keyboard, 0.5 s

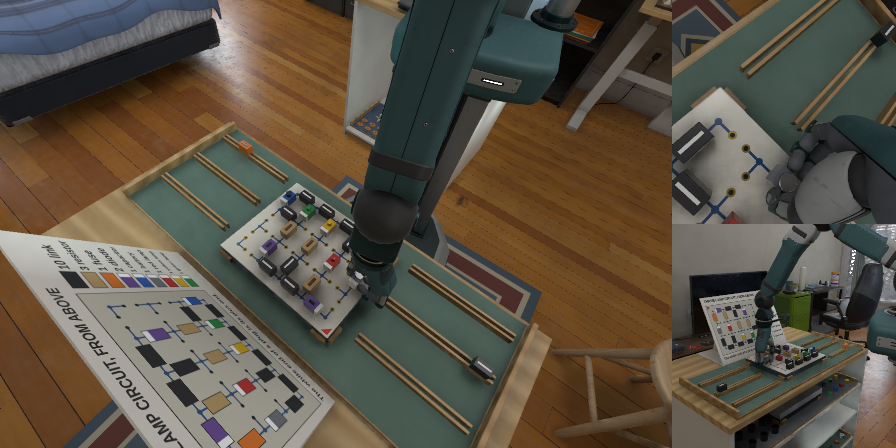R 56 533 255, -48 80 36, 64 60 -48, 11, tips 18 49 120, 22 73 99, 5 76 105. Base. Camera 599, 4 83 56, 100 -5 0

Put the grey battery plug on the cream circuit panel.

> f4 x11
